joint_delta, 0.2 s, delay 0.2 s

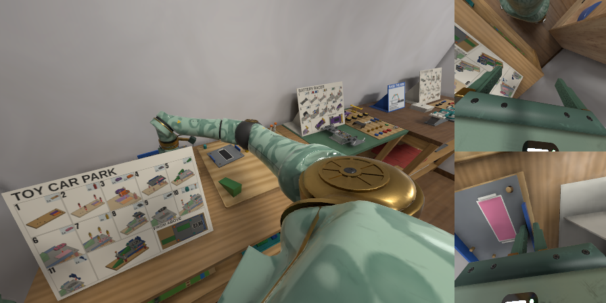R joints 79 42 -69 74 -142 110 109, 590 -315 84, 2 1 -100, -90 43 -1, 14. L joints 124 40 -97 124 144 -105 115, 387 138 263, -1 -1 -100, -1 100 -1, 110. Torso joints 275. Base. Head -54 39. Camera 143 -70 542, 46 -63 -62, -81 -59 0

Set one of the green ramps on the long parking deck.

R522529493527511522463500 B500500500
